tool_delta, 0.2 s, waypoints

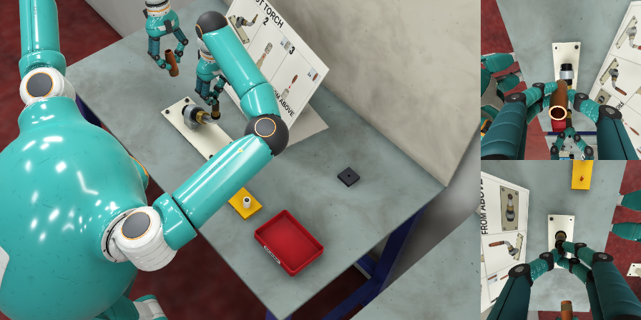R -44 1216 1079, 0 100 1, -71 0 -70, 0, tips 0 -8 145, 12 10 147, -12 0 143. L -158 1204 1190, 15 97 -21, 82 0 57, 14, tips 0 16 144, 12 -13 146, -12 -16 146. Base. Camera 2233, 2 81 58, 100 -2 0

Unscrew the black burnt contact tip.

R503502501500501460500t500509496i500485493m500498500 L500500502500500500487t500471484i500523488m500529485 B500500500
